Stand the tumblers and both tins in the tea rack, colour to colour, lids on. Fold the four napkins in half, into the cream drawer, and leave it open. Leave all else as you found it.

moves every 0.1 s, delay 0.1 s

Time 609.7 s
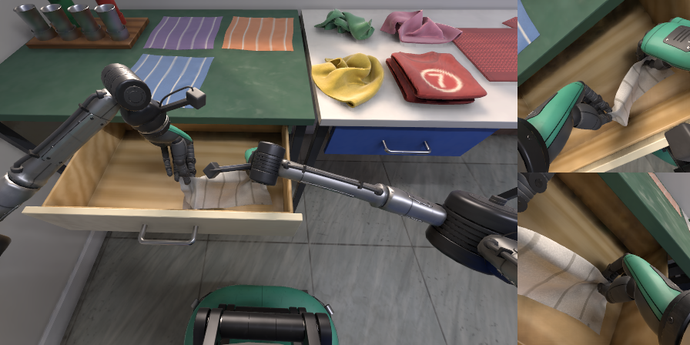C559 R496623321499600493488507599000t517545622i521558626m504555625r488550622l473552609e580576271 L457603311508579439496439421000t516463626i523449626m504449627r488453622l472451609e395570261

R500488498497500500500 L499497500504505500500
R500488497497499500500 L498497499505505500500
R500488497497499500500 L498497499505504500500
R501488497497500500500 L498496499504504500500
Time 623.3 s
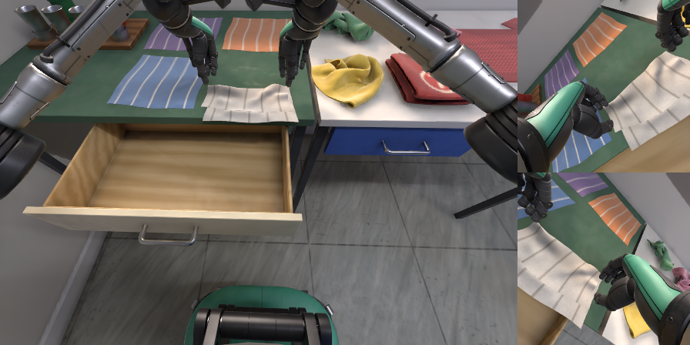C559 R517576365500600490490510599029t514525624i521569625m504569625r488570622l472571609e579543288 L468574367499599490483490402028t515474624i521431625m504431625r487431622l472429609e412549288

R499500477516500500500i500501500l500499500 L498501477516500499500t500501500i500501500m500501500r500501500
R499500477516499499500t501505499i500498500m500499500 L498500477516500499500
R500499477516499499500t500501500r500499500 L500499477517500500500m500499500l500501500
R500499477517500500500t500503500 L500500478517500500500m500501500
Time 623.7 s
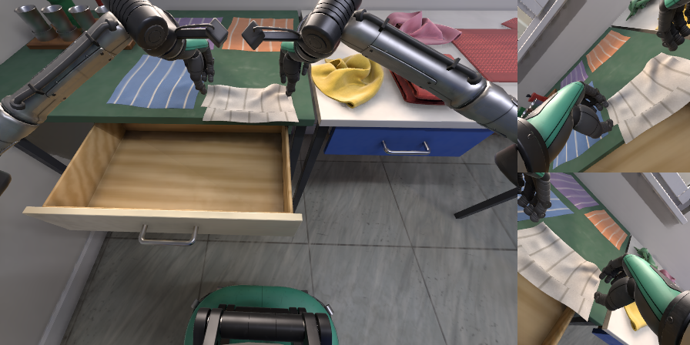C559 R517575357500599514490486599026t515527624i521568625m504568625r488569622l472570609e590548282 L468575359500599513483513402027t515474624i521433625m504432625r487432622l472429609e401554278

R499500477517500500500t500499500 L499501479516500500500m500501500
R498504479516500499500t500499500e514508487 L498504479516500499500
R498506481516500499500e512508488 L499508480516501499500
R499510481517500500500 L500512480517501500500t500499500
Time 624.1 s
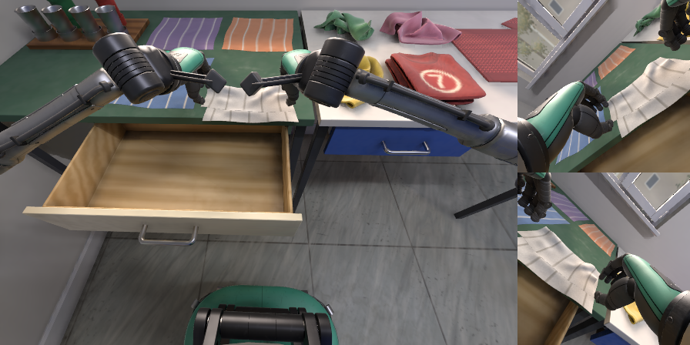C559 R517576349501593537490464593026t515527624i521567625m504568625r488568622l472570609e597552276 L467575351501593537484536408027t515474624i521433625m504433625r487432622l472430609e392557268

R500514481517500500500 L500514481517500500500
R500516481517500499500 L500515482517500499500
R500516481516500499500 L500516483516500499500e492507479
R500515483515500499500 L500516484515500500500
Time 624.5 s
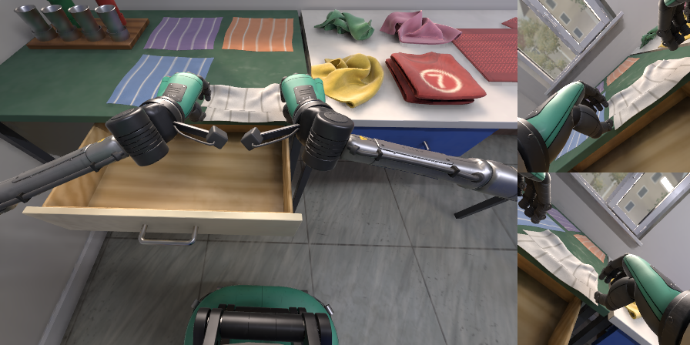C559 R516580342501582558489443581026t515527624i521567625m504567625r488568622l472570609e601558270 L467580344502582557483557419026t515474624i521433625m504433625r487432622l472430609e387560258

R500514487513500500500 L501515487514500500500
R500515496509500500500 L501515495509500500500
R501515504505500500500e498505498 L501514503505500500500
R501512508e498501501 L500511507
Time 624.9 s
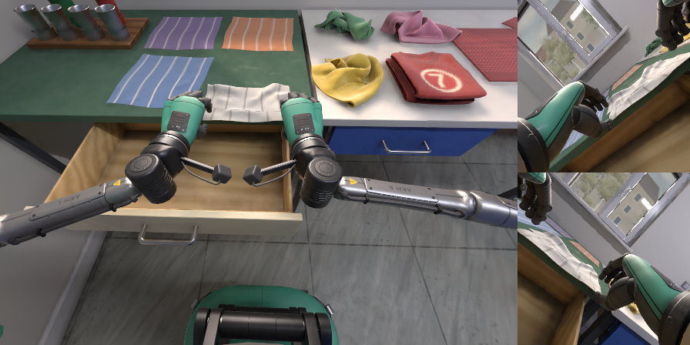C559 R517586339502571570489431571026t515527624i521567625m504567625r488568622l472570609e602563265 L468586341503572570484569430026t515474624i521433625m504433625r487432622l472430609e385564252

R500508506 L500507505
R500503503
L500500500
R500500500
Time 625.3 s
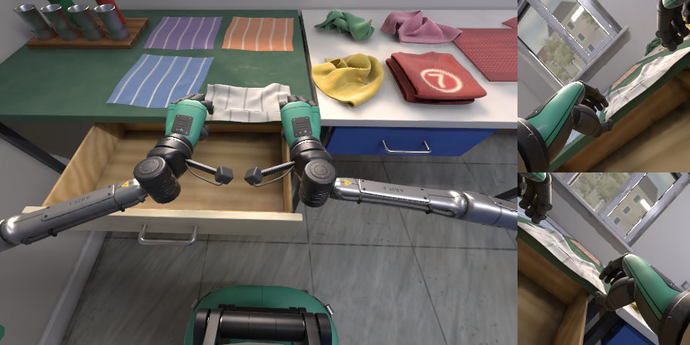C559 R517589341502571571489430570026t515527624i521567625m504567625r488568622l472570609e601564265 L468588342502571570484570430026t515474624i521433625m504433625r487432622l472430609e386565252

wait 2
L500500500
hold
L500500500
hold
R500500501 L500500501
R500502503 L500502502
R500504505 L500504504
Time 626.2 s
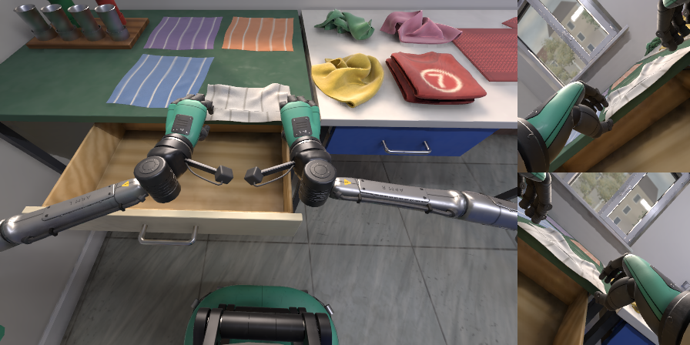C559 R517589342502571571489430571026t515527624i521567625m504567625r488568622l472570609e601564265 L468589343502571570484570430026t515474624i521433625m504433625r487432622l472430609e387566252

R499505507500501499500 L500506506
R499506508 L500507508
R500506508 L501507508
R500505507 L501506507
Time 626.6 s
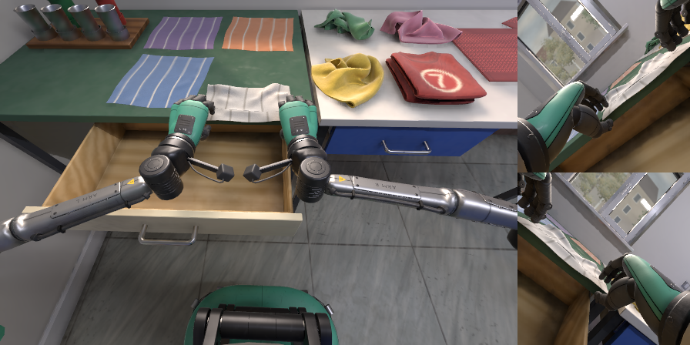C559 R517591345503571571489430571026t515527624i521567625m504567625r488568622l472570609e600565266 L468592346502571570484570430026t515474624i521433625m504433625r487432622l472430609e388567253

R500503505 L502505505
R500502502
hold
L500500500
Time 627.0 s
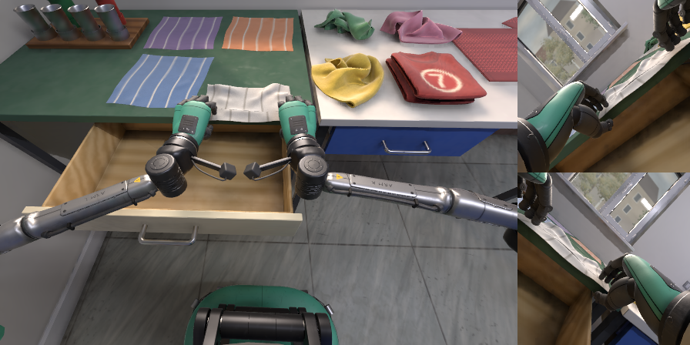C559 R516593346503571571489430571026t515527624i521567625m504567625r488568622l472570609e599565266 L469593347502571570484570430026t515474624i521433625m504433625r487432622l472430609e389568253

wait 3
R500500500
R500501500 L500500500
L500501500
R500501500 L500502500
R500501500
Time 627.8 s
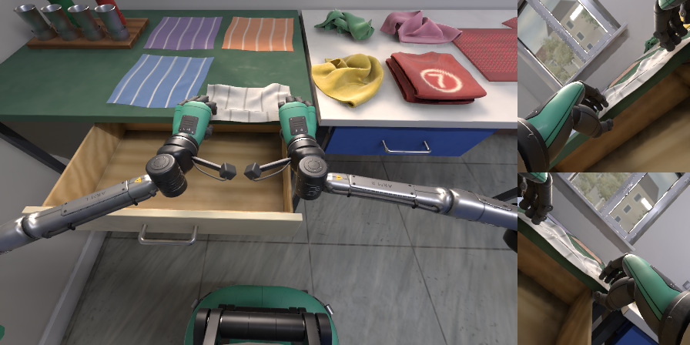C559 R517593346503571571489430571026t515527624i521567625m504567625r488568622l472570609e599565266 L469593347502571570484570430026t515474624i521433625m504433625r487432622l472430609e389568253

R500502500 L500501499
L500502500
R500501500
L500501500
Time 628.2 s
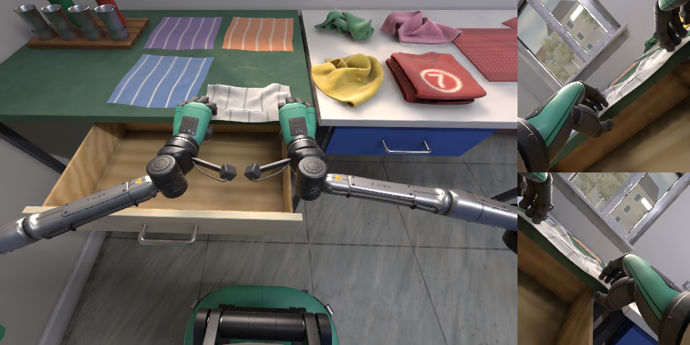C559 R517594346503571571489430571026t515527624i521567625m504567625r488568622l472570609e599566266 L469594347502571571484570430026t515474624i521432626m504433625r487432622l472430609e389569253

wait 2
R500501499t500499500i500501500 L500501500t500501500
R500502499t500502500i500498500m500497500r500498500l500497500 L500502499t500499500i500504499m500502500r500503500l500503500
R500501499t500503500i500498500m500499500r500495500l500494500 L500501499t500498500i500503500m500501500r500506500l500506500
R501500499t501509498i500494499m500498499r500495500 L500500499t501492499i500506499m500502500
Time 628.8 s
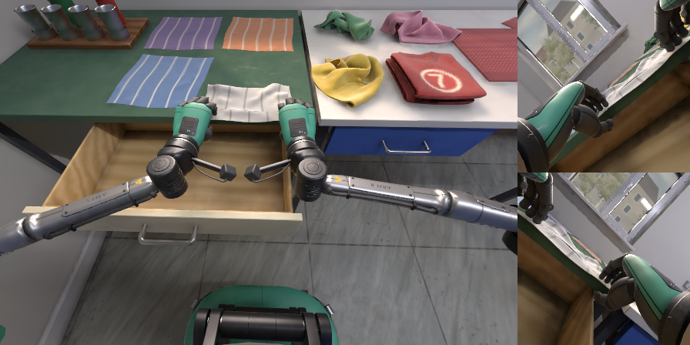C559 R517594346503571571489430570027t515527624i521569625m504567625r488567622l472570609e599566266 L468594347502571571484570430026t515474624i521431626m504433625r487433622l472431609e389569253

R501500499t500503501i500495500m500495500 L500499500t500497501i500501500m500505500
R500499500t499502501i500494500r500496500l500496500 L500498500t500498501m500505500r500504500l501503500
R500498500t499501501i500499500m500495500 L500498500t499498501m500506500l501503500
R500498500t500505500i500500499m500493499r500495500l500495500 L499497500t500495500m500507500r500505500l500505500
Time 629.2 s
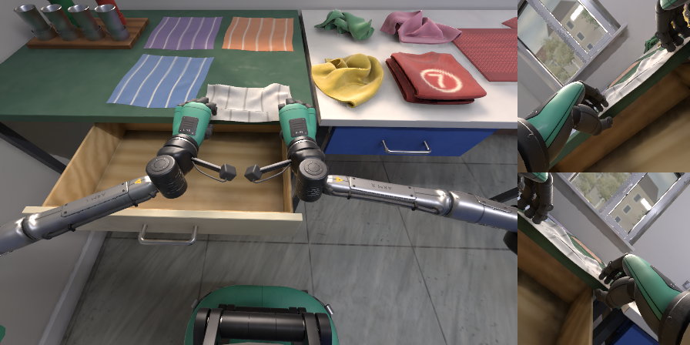C559 R517593346503571571489430570020t515532625i521567626m504565626r488562622l472564610e599566266 L469593347502571570484570430021t515469625i521432626m504435626r487438622l472436609e389568253

R500497500t500505500m500493499 L500497500t500494500m500507499l500504500
R500497500t500505500m500493499r500494500l501495500 L500497500t500494500m500508499r500505500l500505500
R500497500t500505500m500493499r500494500l501494500 Lt500495500m500508499r500506500l500505500
Rt500505500m500493499r500494500l500494500 Lt500494500m500508499r500506500l500505500
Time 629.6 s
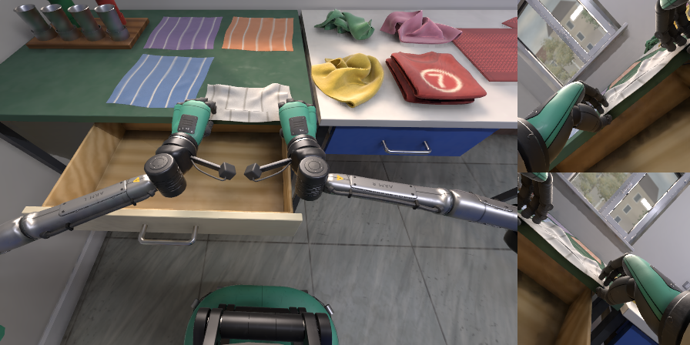C559 R517592346503571571489430571011t515538625i521567625m504559626r488555622l472557610e599565266 L468592347502571570484570430011t515462625i521432626m504441627r487445622l472443609e389568253

Rt500505500m500493499r500494499l500494500 L500499499t500494500r500506499l500505500
R500500500t500506500m500493499r500495499l500495500 Lt500494500m501504498r500505499l500505500
Rm500497499 Lt500495500l500504500
Rt500504499m501496498r500503500l500501500 L500501500t500493497i500506499m501507497r500495500l501496500
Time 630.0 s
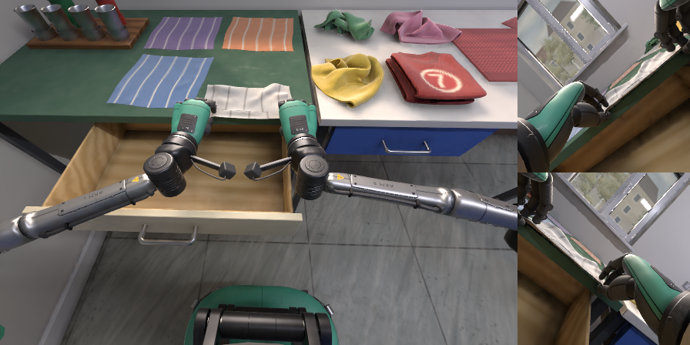C559 R517592346503571571489430570004t515543625i521567625m503556627r488548621l472550610e599565266 L468592347502571571484570430004t515457625i521432626m504443627r487452621l472449609e389568253

Rt501508497i500494499m501492497r500506500l500506499 Lt501483493i500512497m500512496r500496500l501497500
Rt500508497r500504500l500504500 Lt501488495i500509498m500511497
Lt500493498i500503500m501509497
Lt500493497m501509496
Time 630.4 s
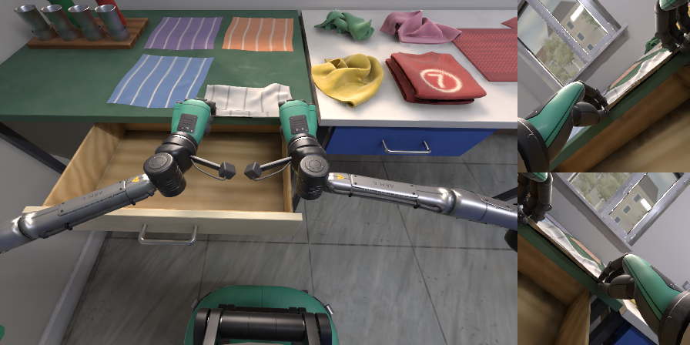C559 R517592346503571571489430570000t516547624i521563625m504556627r488552621l472554609e599565266 L468592347502571571483570431000t516452624i521439624m503444628r487449621l473447609e389568253

Lt500491497i500503499
Lt500489496i500506498m501511496r500502500l500501500
Lt501487495
L500501500t501486495i499506498m501512495
R500500500 L500500500t501485494i499507498
R500498499 L500498500t501484494
R500496499t500506498 L500496499t502483493i500508498m502513494
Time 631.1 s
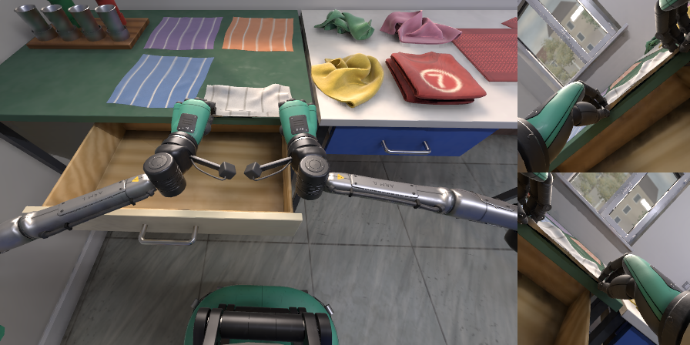C559 R517592346503571571489430570000t515547624i521562625m504555627r487552621l472554610e599565266 L469591347502571571483570430000t515452624i521439625m503445628r487451621l473448609e389568253

R500494498t500507497i500498499 L500495499t502482492i500509497l500501500
R500494498t500508497i500497499 L500494498t502481492m501513494
R500495498t500509496m500494497 L499495498t501480491i499510497
Rt500510496i500496499
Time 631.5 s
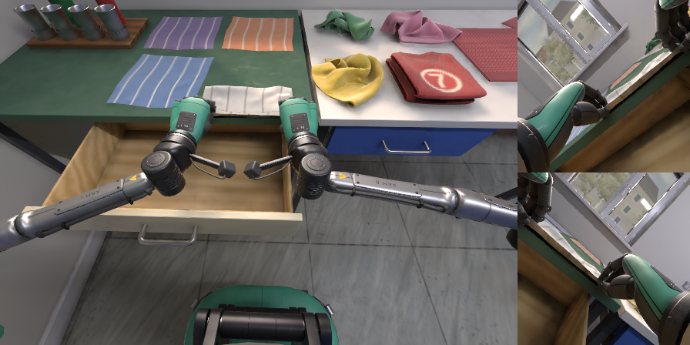C559 R517590345503571570489430571000t516548624i521562624m504553626r488552621l472554610e600565266 L469590346502571570484570430000t517449623i521439625m504449627r487451621l473449609e388567253

Rt500511496 Lt501482491i499512496m502508495
Rt500512496i499495499m501494497 Lm502508496r500501500
Rt501513495
Rt501513494i499494498
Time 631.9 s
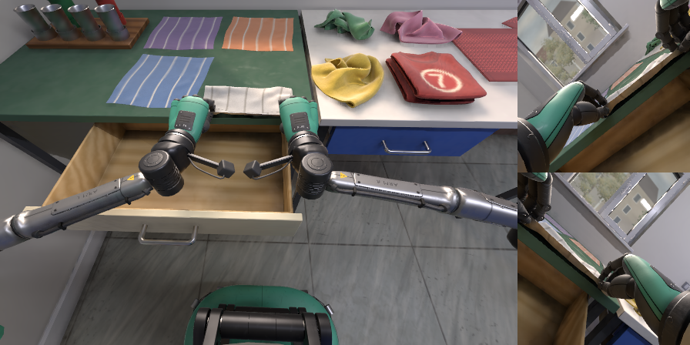C559 R517589345503571571489430571000t516549624i521562625m503552626r488552621l472554610e600565266 L468589346502571570484570430000t518447623i522438625m505451626r487451621l473449609e388567253

Rt501515494i500492498m501492497r500498500l500499500
Rt501516493m501491496
Rt501518492i500491497
Rt501519492i499490497m501491496
Rt501520491
hold
Ri499489497
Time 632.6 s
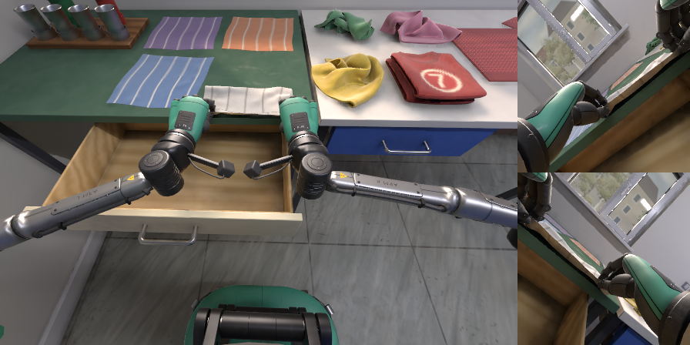C559 R517589345503571571489430571000t517551624i521562625m504551626r488550621l472553610e600565266 L468589346502571570484570430000t518447623i522438625m505451626r487451621l473449609e388567253

Rt501520491
Rm501491495l500499500
Ri499489496r500499500
hold
R500500500
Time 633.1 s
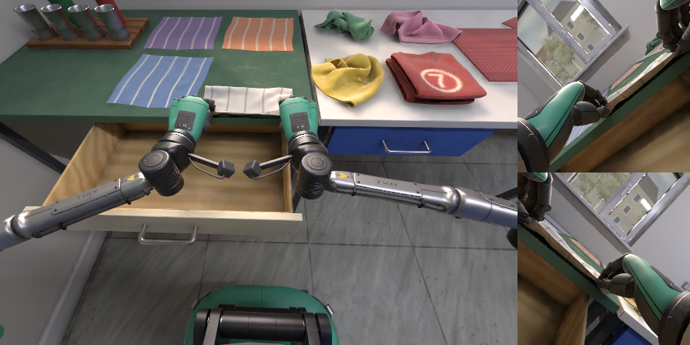C559 R517589345503571571489430571000t517551623i521562625m505550626r487550621l472552610e600565266 L468589346502571570484570430000t518447623i522438625m505451626r487451621l473449609e388567253

hold
hold
hold
hold
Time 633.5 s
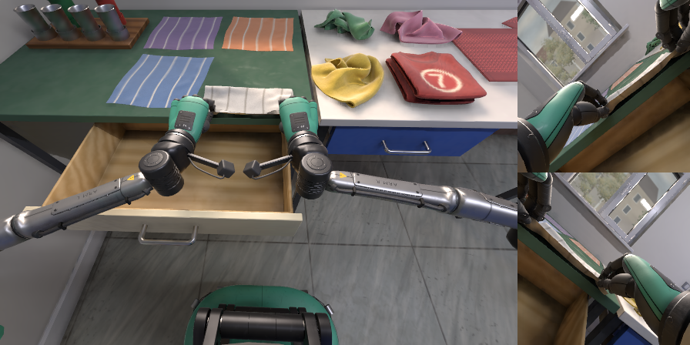C559 R517589345503571571489430571000t518552623i521563625m505549625r488550621l472552610e600565266 L468589346502571570484570430000t518447623i522438625m505451626r487451621l473449609e388567253

hold
hold
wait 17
R500499500
R500497500499500500500 L500497500499500500500
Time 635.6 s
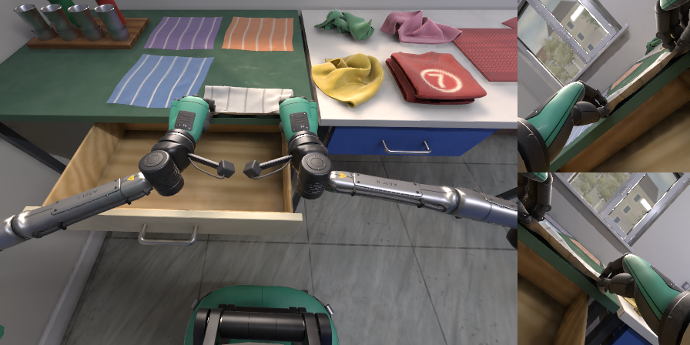C559 R517589345503571571489430571000t518553623i521564625m505545623r488550621l472552610e600565266 L468589346502571570484570430000t518447623i522438625m505451626r487451621l473449609e388567253

R500493500498500500500 L500493500498500500500
R500487501496500500500 L500487500496500500500
R500481501493500500500e501488507 L501482501493500500500
R500477500492500501500e501485509 L501478501492500500500
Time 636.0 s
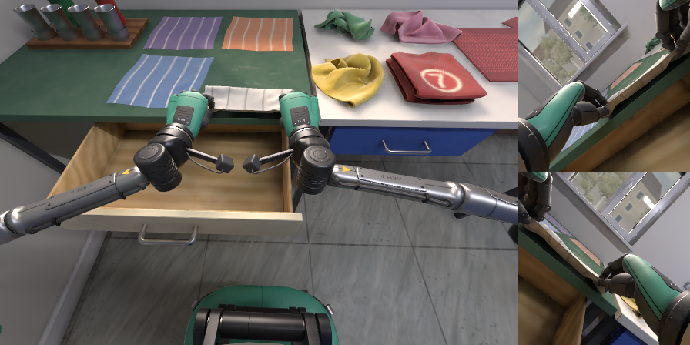C559 R516586345503574568489433573000t518554623i521564625m505544623r488550621l472552610e600564267 L468586346502574567484567427000t518447623i522438625m505451626r487452621l473449609e388566254

R499475499491500501500 L501476500491500500500
R500476499491500500500 L500475499490500500500
R500474500491500500500 L501474500490500500500
R500476500490500500500 L501475499491500500500e501486514
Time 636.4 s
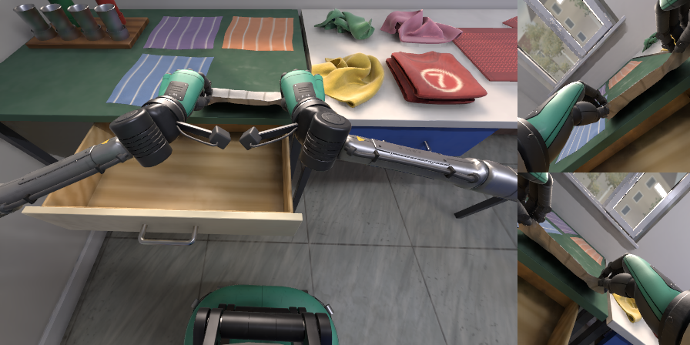C559 R516575344502582557490444582000t518554623i521564626m505544623r488550621l472552610e600557271 L469575346502583556484555418000t518447623i522438625m505451626r487452621l473449609e388560260

R499476499490500500500 L501475498491500500500
R500476498491500500500 L499475497491500501500
R500476497491500500500e497484509 L499475497491500501500
R500476497491500501500 L499476497491500501500
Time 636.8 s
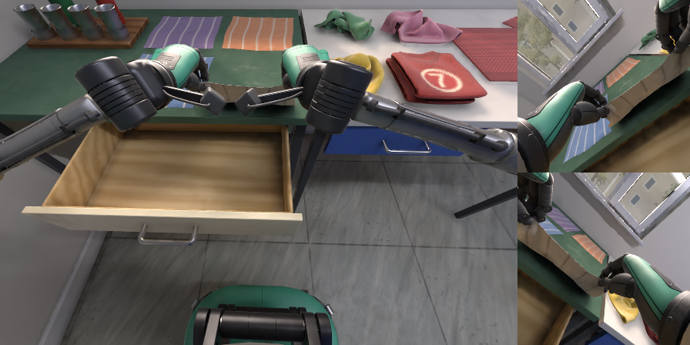C559 R516567343502588547489453588000t518554623i521564626m505544623r488550621l472552610e599553274 L469567345502588547484546413000t518447623i522438625m505451626r487452621l473449609e388556264

R499475497490500501500 L499476497490500500500
R499475495490500500500 L500477496490500500500
R499475494491500500500 L500476496491500500500
R500476493492500500500m499498500 L500476494491500500500
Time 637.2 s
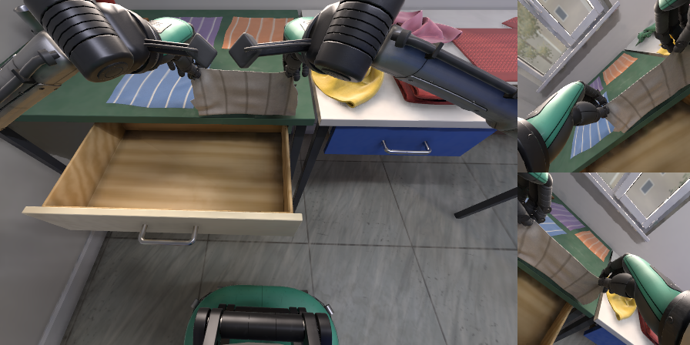C559 R516558341501594535490466593000t519555622i521564626m505543622r488550621l472552610e597547277 L468558343501594534484534407000t518447623i522438625m505451626r487452621l473449609e390552269

R500477492491499500500 L500476491491500500500
R500477490491500500500 L501476489492500501500
R500477489492500500500e494484507 L501476488492500501500
R499478488493500500500 L501477489492500500500
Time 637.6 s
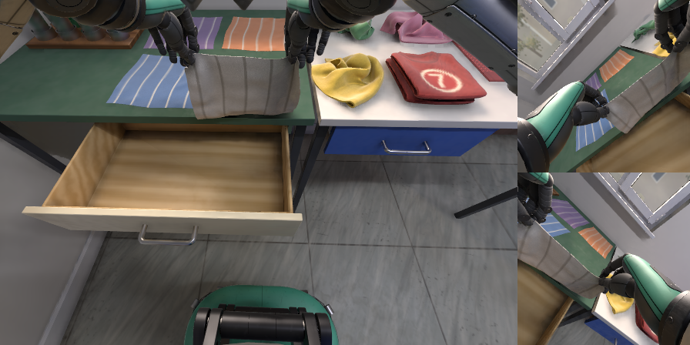C559 R516549338501597523490477597000t518556622i521565626m504542623r488550621l472552610e595542281 L469549339501597523483523404000t518447623i522438625m505451626r487452621l473449609e394548274

R499479489493500500500 L500480490493500500500
R500485492494500500500 L500485492495500500500
R501491496 L499490495496500500500
R501496498499500500500
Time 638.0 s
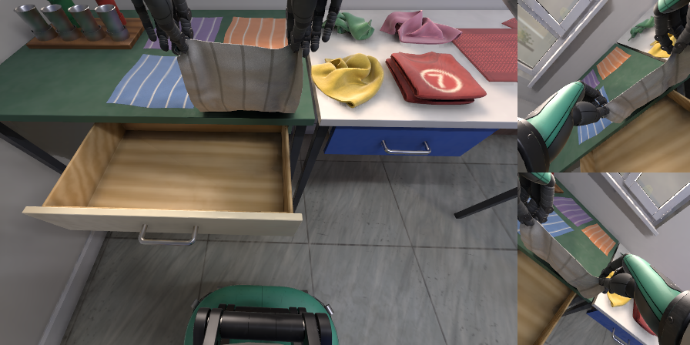C559 R516542333501599515490486598000t518556622i521565626m504542623r488550621l472552610e592537283 L468542335501599515483515402000t518447623i522438625m505451626r487452621l473449609e397545279

L500498499
hold
hold
hold
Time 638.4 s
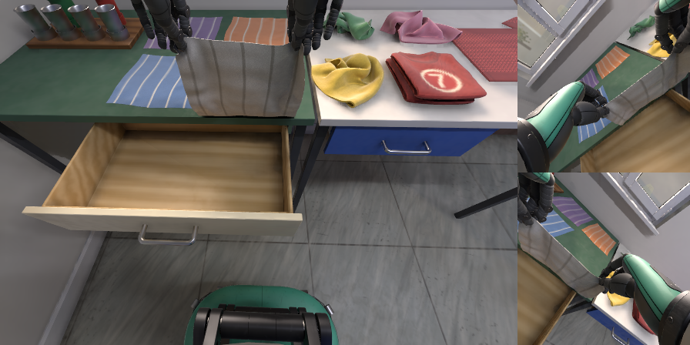C559 R516542333501599514490486598000t518556622i521565626m504542623r488550621l472552610e592537283 L468541334501599513483513402000t518447623i522438625m505451626r487452621l473449609e397544279

hold
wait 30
R497499499499500500500 L496499499
R493499498498500500500 L492499498499500500500
R487498497497500500500 L486499497497500500500
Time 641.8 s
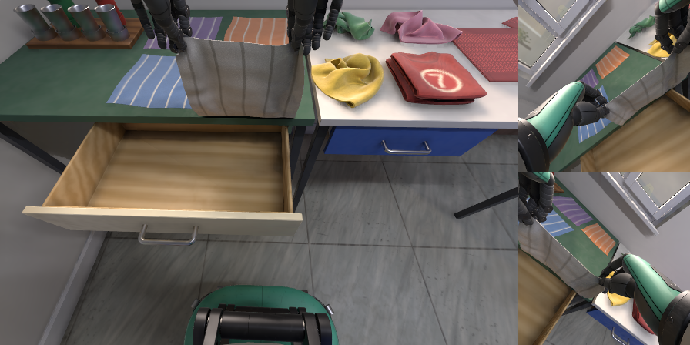C559 R515541333500599513490487599000t518556622i521565626m504542623r488550621l472552610e591536284 L467541334501599513483513402000t518447622i522438625m505451626r487452621l473449609e396544278

R483498496496500500500 L482499496496500500500
R481498496496500500500e485488508 L480499495495500500500e488495489
R481498495496500500500e488483507 L481499494495500500500
R483500494496500500500e488486506 L483499493495500501500
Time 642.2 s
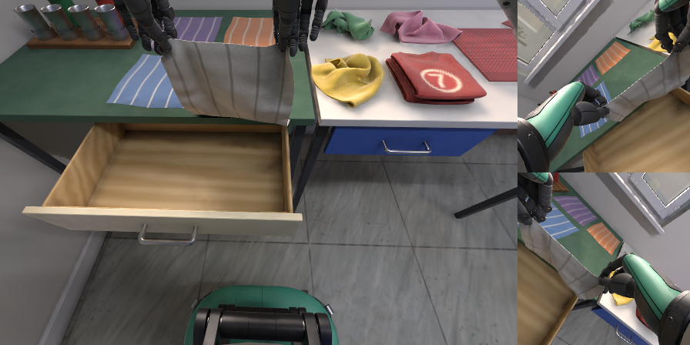C559 R509541332500600509489491599000t518557622i521565626m504542623r488550621l472552610e586535286 L462541333501600508483508402000t518447622i522438625m505451626r487452621l473449609e393543275

R485503492495500501500e491489504 L485502493495500501500
R489506491494500501500e495489502 L488505492495500500500
R492508489494500500500e497492501 L492508491494500500500
R494512490493500500500e499495500 L495512490493500500500
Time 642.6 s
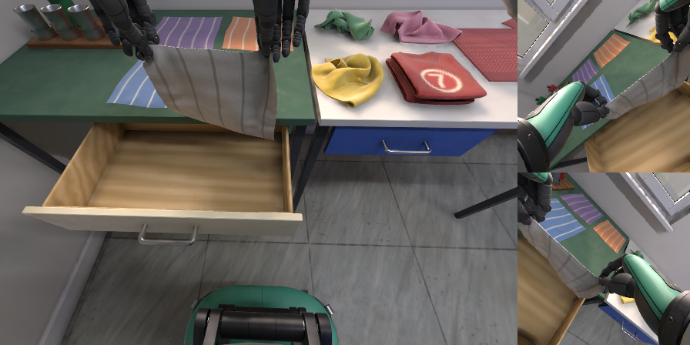C559 R503542329500600502490498599000t518557621i521565626m504542623r488550621l472552610e583529288 L455542330500600502483502401000t518447622i522438625m505451626r487452621l473449609e389542272

R496514492493500500500e502495499 L497514491493500500500
R499516495494500501500e503499499 L498516494494500501500
R500516498495500500500e503504499 L499517498495500501500
R500517501496500500500 L499518501496500500500
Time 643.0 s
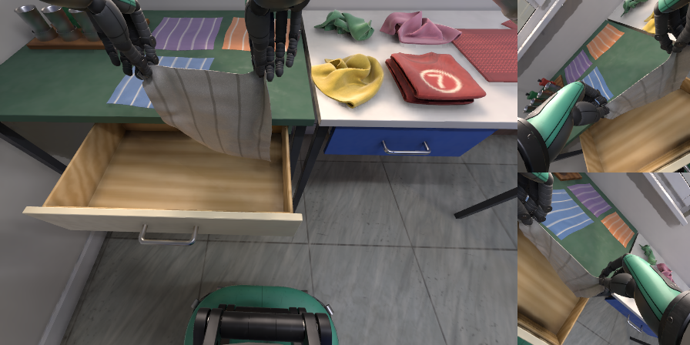C559 R501548325500600493490507599000t518557621i521565626m504542623r488550621l472552610e583528288 L454547326500600493483493402000t518447622i522438625m505451626r487452621l473449609e388543270

R500518503497500500500 L499519503496500500500
R501519503497500500500 L500520503496500500500
R502519504496500500500 L501519504497500500500
R502519504496500500500 L500519504497500500500
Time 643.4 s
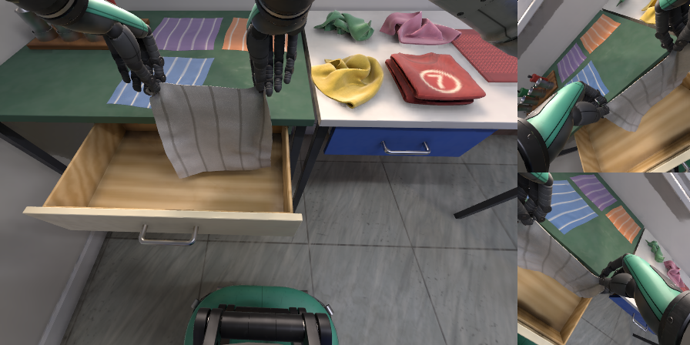C559 R501556326500599487490513599000t518557621i521565626m504542623r488550621l472552610e584532288 L454556327500599486483486402000t518447622i522438625m505451626r487452621l473449609e387547268

R501518503497500500500 L499519504497500500500
R500514502498500500500 L500515503497500500500
R500510502 L500509502
L501503501
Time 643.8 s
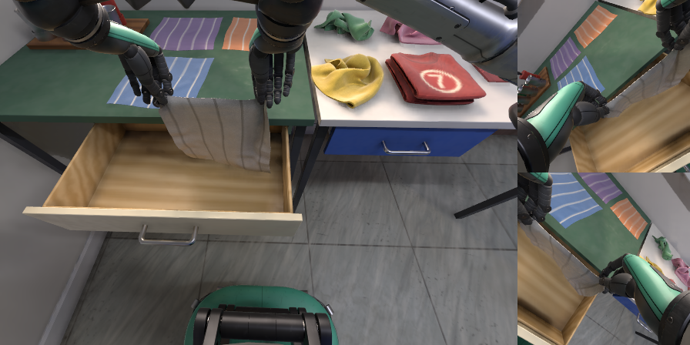C559 R502562327500599483489517598000t518557621i521565626m504542623r488550621l472552610e584535288 L454563328499598482483483403000t518447622i522438625m505451626r487452621l473449609e388548268

hold
hold
hold
hold
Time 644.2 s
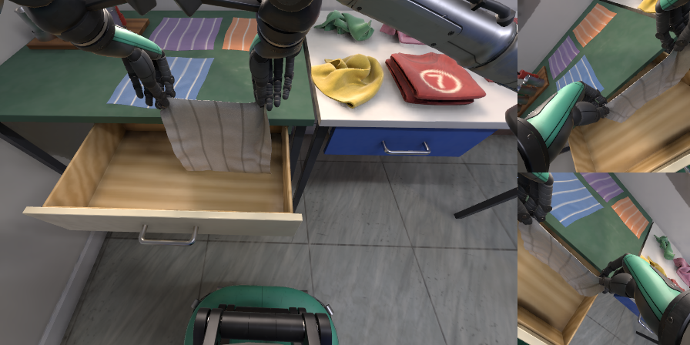C559 R502564327500599483489517598000t518557621i521565626m504542623r488550621l472552610e584535287 L454564329499598482483482403000t518447622i522438625m505451626r487452621l473449609e388549268

hold
hold
hold
hold
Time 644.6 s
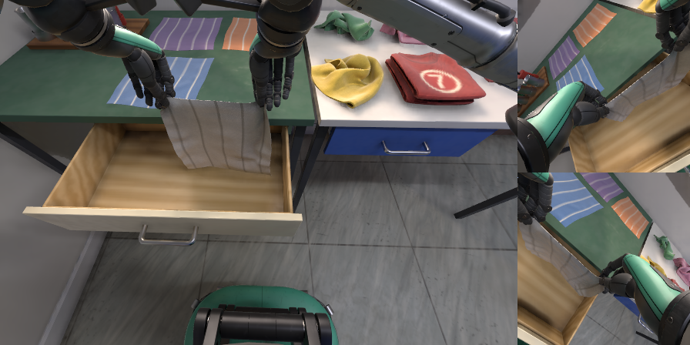C559 R502564327500599483489517598000t518557621i521565626m504542623r488550621l472552610e584535287 L454564329499598482483482403000t518447622i522438625m505451626r487452621l473449609e388549268

hold
hold
hold
hold
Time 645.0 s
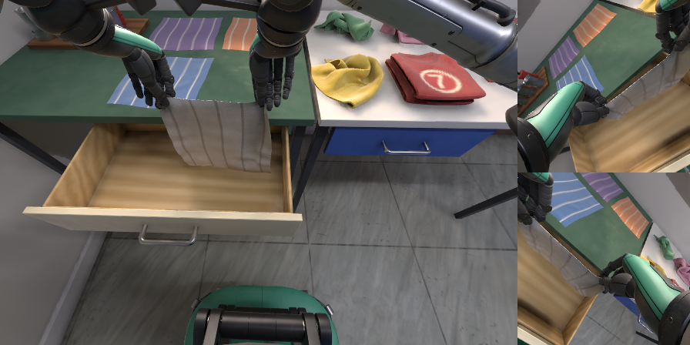C559 R502564327500599483489517598000t518557621i521565626m504542623r488550621l472552610e584535287 L454564329499598482483482403000t518447622i522438625m505451626r487452621l473449609e388549268

hold
hold
hold
hold
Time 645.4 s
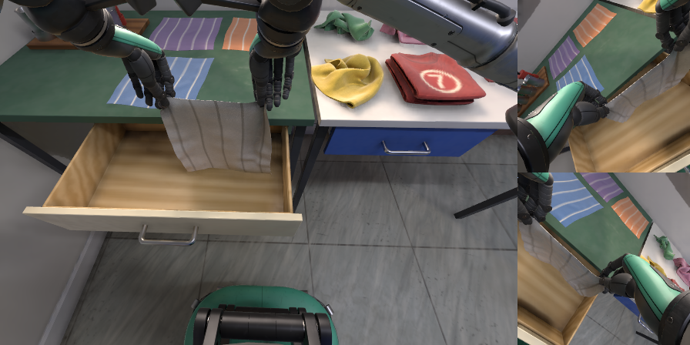C559 R502564327500599483489517598000t518557621i521565626m504542623r488550621l472552610e584535287 L454564329499598482483482403000t518447622i522438625m505451626r487452621l473449609e388549268

hold
hold
hold
hold
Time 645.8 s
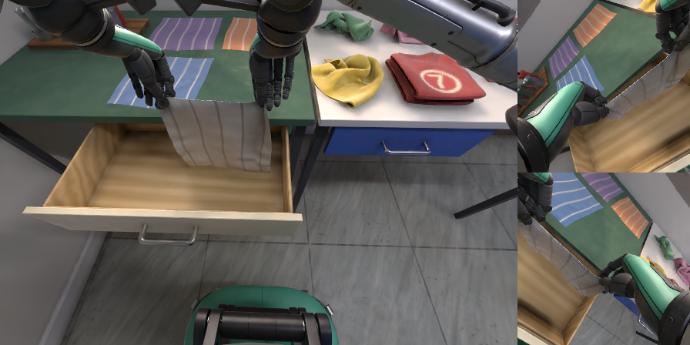C559 R502564327500599483489517598000t518557621i521565626m504542623r488550621l472552610e584535287 L454564329499598482483482403000t518447622i522438625m505451626r487452621l473449609e388549268

hold
hold
hold
hold
